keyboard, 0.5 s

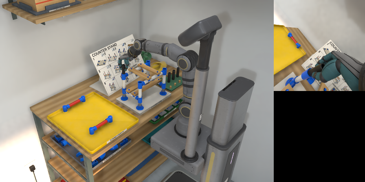R -81 854 1485, -5 100 0, -81 -4 58, 13, tips 13 25 104, 18 51 105, 3 49 105. Base. Camera 1097, 0 57 82, 100 0 0

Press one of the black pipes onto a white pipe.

> f2 x13 thumb 0 -1 1
